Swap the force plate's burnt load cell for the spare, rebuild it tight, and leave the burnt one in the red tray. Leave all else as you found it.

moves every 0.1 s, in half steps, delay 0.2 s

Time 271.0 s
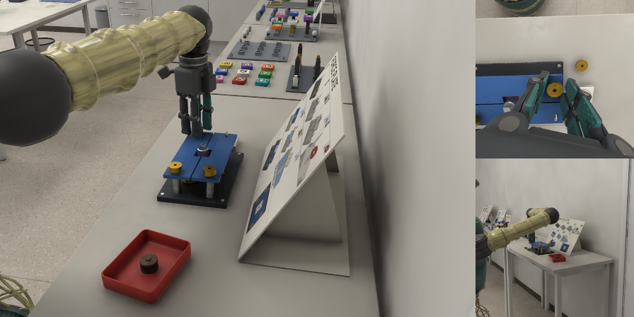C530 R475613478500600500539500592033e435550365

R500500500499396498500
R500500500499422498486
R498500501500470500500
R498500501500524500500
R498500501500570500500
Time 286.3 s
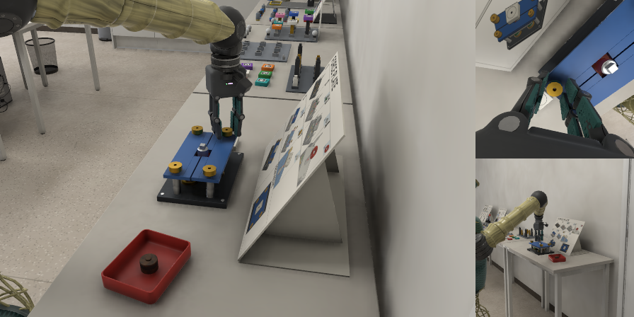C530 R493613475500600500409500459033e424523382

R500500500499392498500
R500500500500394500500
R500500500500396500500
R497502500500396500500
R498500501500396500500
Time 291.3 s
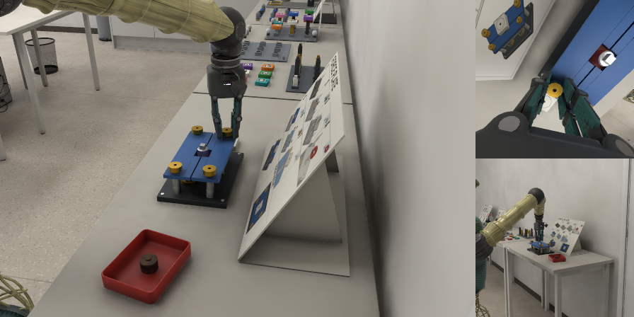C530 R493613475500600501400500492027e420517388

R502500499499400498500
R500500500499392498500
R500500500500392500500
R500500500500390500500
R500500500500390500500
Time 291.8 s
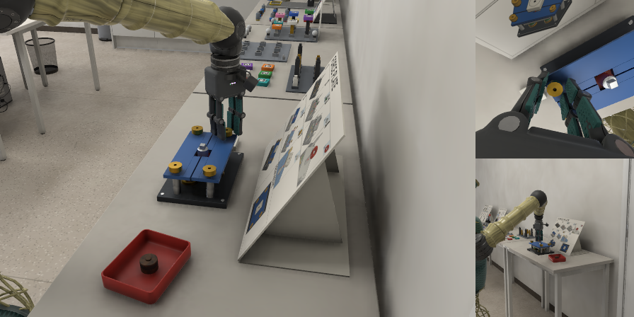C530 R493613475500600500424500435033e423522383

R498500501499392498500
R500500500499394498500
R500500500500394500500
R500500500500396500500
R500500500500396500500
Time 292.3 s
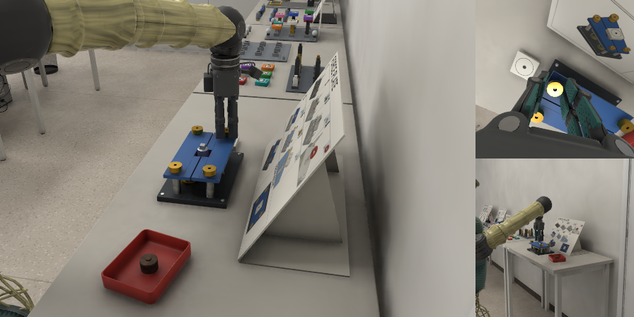C530 R493613475500600500516500401033e429532376

R498500501500396500500
R500500500499398498500
R498500501499398498500
R498500501500396500500
R500500500500396500500
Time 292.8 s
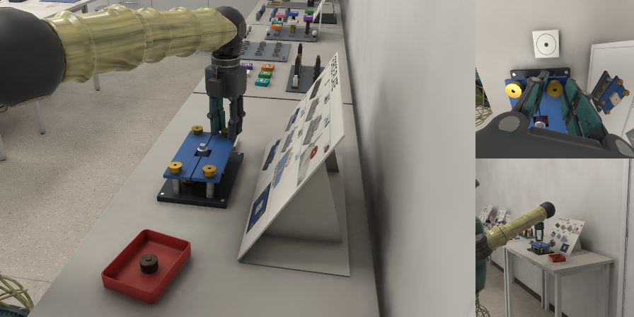C530 R493613475500600500591500459033e432541373

R502500499499396498500
R500500500499396498500
R498500501500398500500
R500500500500398500500
R500500500499396498500
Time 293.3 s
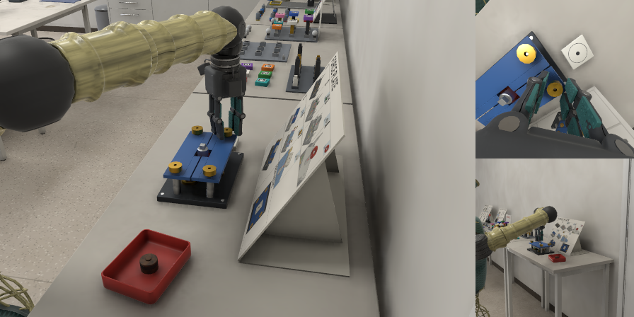C530 R493613475500600500584500554033e434548370

R498500501499396498500
R498500501499396498500
R500502500499396498500
R500500500500424500500
R500500500498466501500
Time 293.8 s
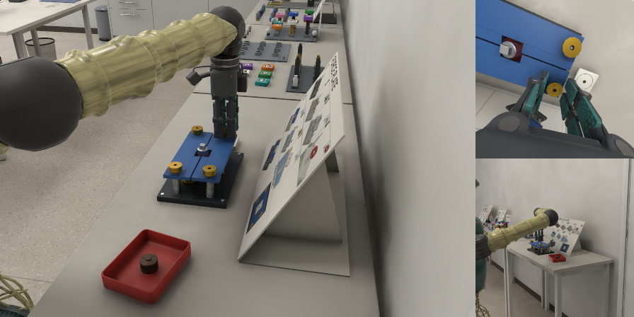C530 R493613475501600500501500600033e436554369

hold
R500500503500500500486
hold
hold
hold
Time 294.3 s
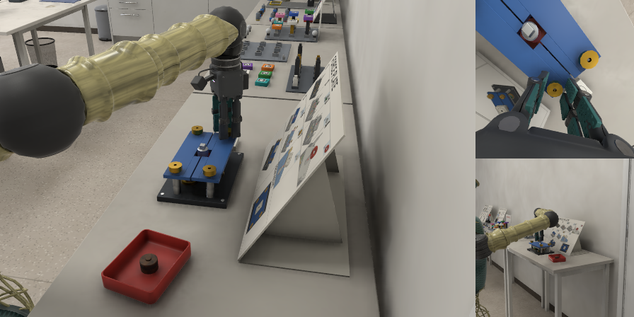C530 R493613475500600500467500594030e437556369

hold
R498498501500500500493
R498498501500500500504
hold
hold
hold
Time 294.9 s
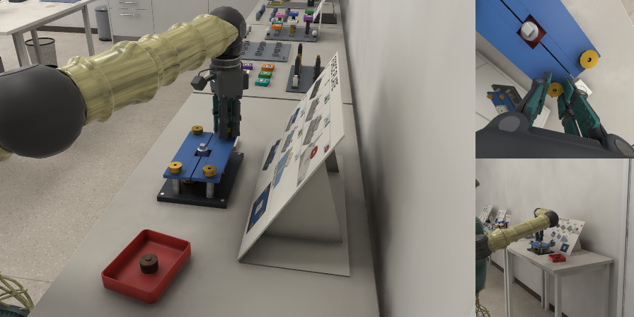C530 R493613475500600500467500594023e437556369

hold
R498498501500544500500e493472504
R498498501500590500500
R498498501500604500500
R498498501500604500500
R498498501500604500500
R498498501501604502500
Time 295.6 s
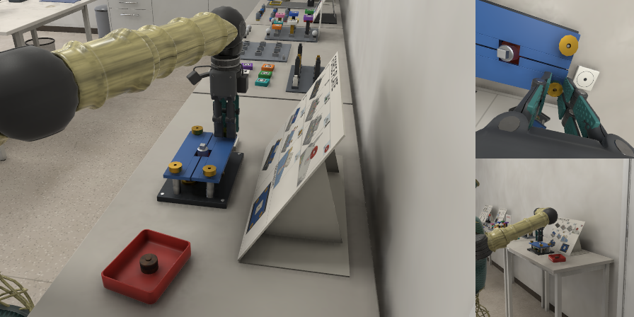C530 R493613475500600500529500596023e435551370

R498498501501606502500
R498498501501606502500
R498498501501604502500
R498498501500604500500
R498498501500604500500
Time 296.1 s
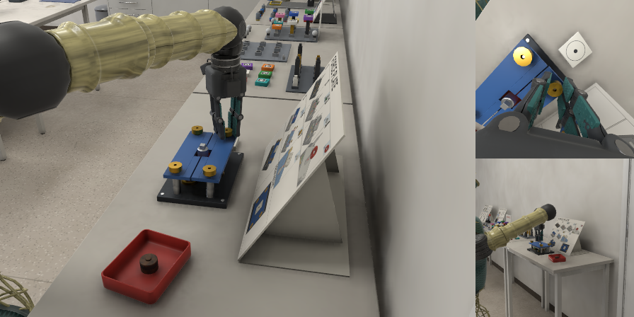C530 R493613475500600500596500528023e433544372

R498498501501604502500e488466513
R498498501501604502500
R498498501500606500500
R498498501500606500500
R498498501501606502500
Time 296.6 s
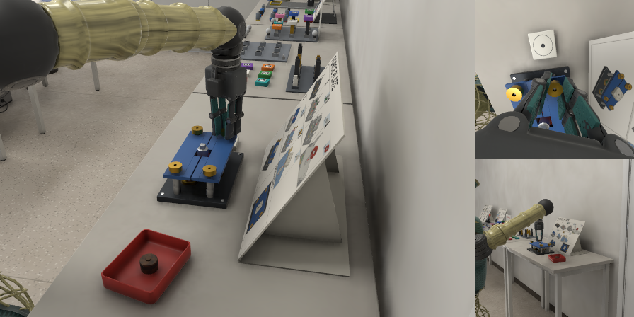C530 R493613475500600500576500435023e430536375

R498498501501608502500
R498498501500610500500
R498498501500610500500
R498500501500610500500e477460528
R498500501500610500500
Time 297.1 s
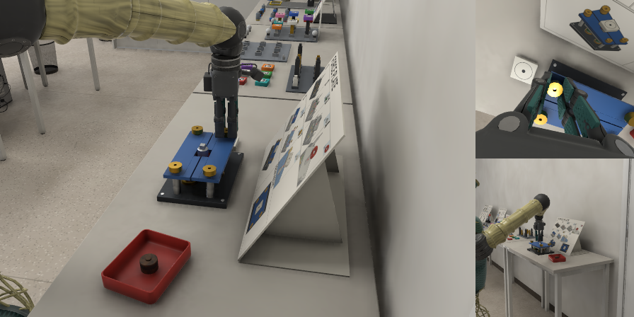C530 R493613475500600500483500401023e426527380

R498500501500610500500
R498500501500610500500
R498500501500610500500e472462540
R498500501500590500510
hold
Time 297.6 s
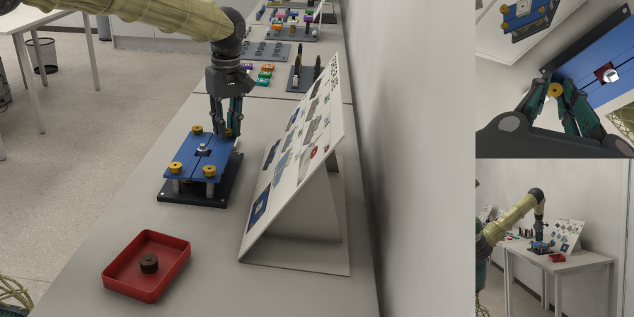C530 R493613475500600500406500465023e420517388

R500498500500488500500
R502498499500436500500
R502500499500402500500
R500500500500392500500
R499500498499392498500
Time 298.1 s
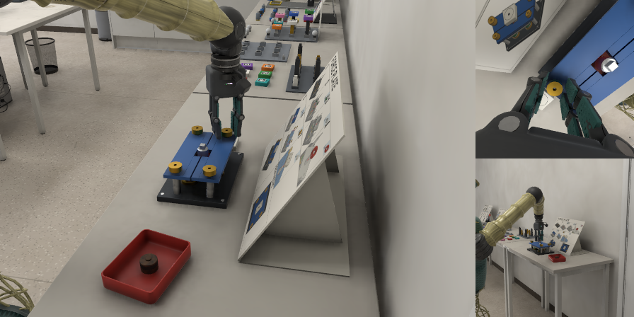C530 R493613475500600500407500463033e419515390

R500500500499392498500e519532473
R498500501500390500500
R500500500500390500500
R502500499500392500500
R500500500500392500500
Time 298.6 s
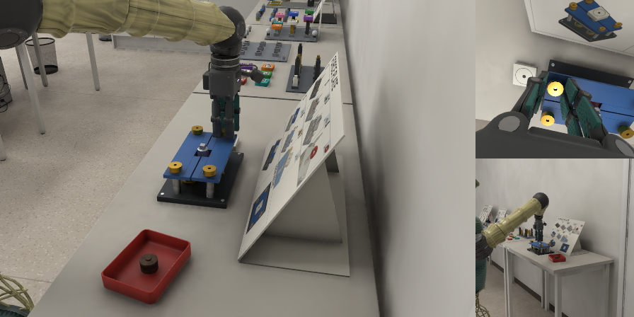C530 R493613475500600500485500401033e425525381

R498500501500392500500
R498500501499394498500
R500500500499396498500
R500500500500398500500
R500500500500398500500
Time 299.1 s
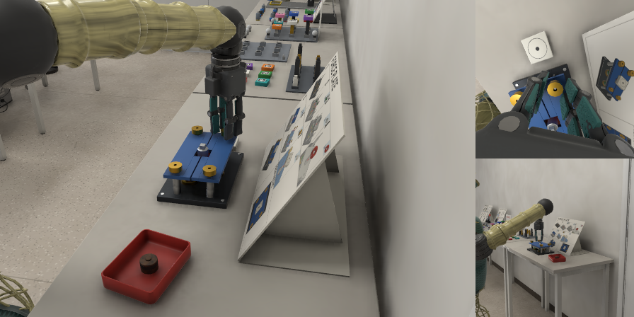C530 R493613475500600500577500436033e430535375

R500500500500396500500e509522492
R498500501499396498500
R498500501499396498500
R500502500500396500500
R502500499500398500500
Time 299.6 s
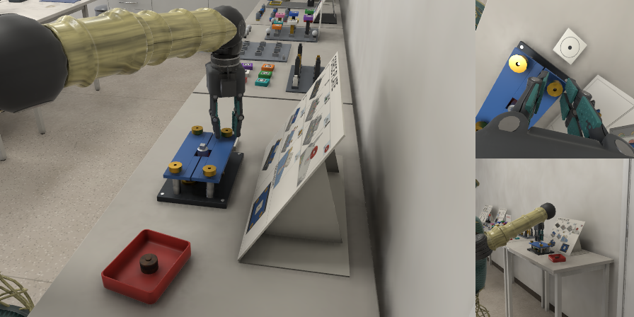C530 R493613475501600500596500528033e433542372

R500500500499396498500
R498500501499396498500
R500500500498398501500
R500500500500396500500
R498500501499396498486
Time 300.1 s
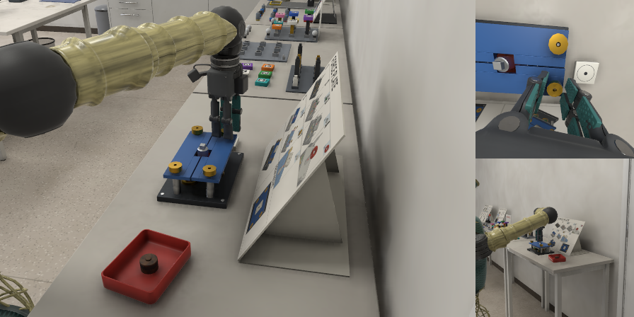C530 R493613475500600500530500596033e435549370

R498500501499428498500
R498500501500476500500
R500500500500528500493
R500500500500572500500
R500500500501596502500
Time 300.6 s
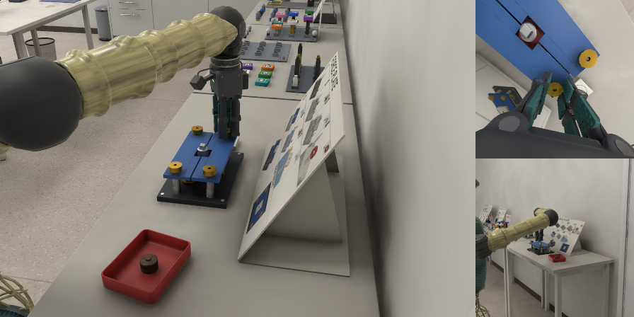C530 R493613475500600500473500596023e436554369

R500500500501602502500
R500500500500604500500
R500500500500604500500
R500500500500602500500
R500500500500602500500
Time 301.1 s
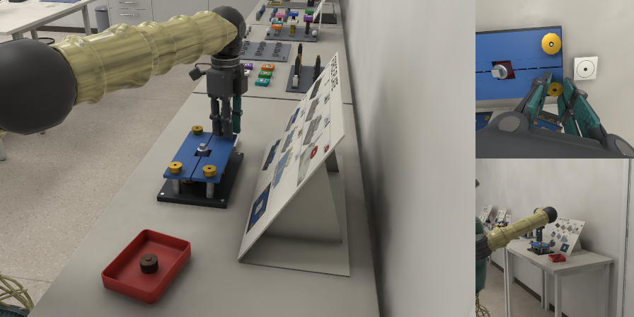C530 R493613475500600500559500581023e435549370

R500500500501602502500
R500500500501602502500
R498500501500604500500
R498500501500604500500
R498500501500602500500
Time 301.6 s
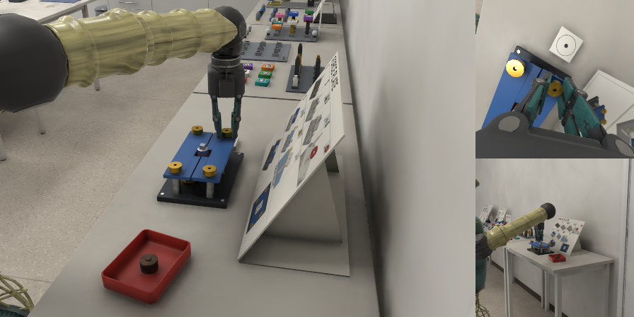C530 R493613475500600500600500496023e433542372

R498500501500602500500
R498500501501602502500
R498500501501602502500e483464517
R498500501501602502500
R498500501500602500500
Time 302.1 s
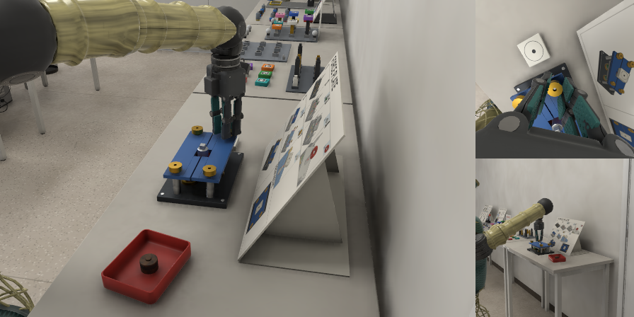C530 R493613475500600500553500415023e430534375

R498500501500602500500
R498500501501602502500
R498500501501602502500
R498500501500604500500
R498500501498604501500
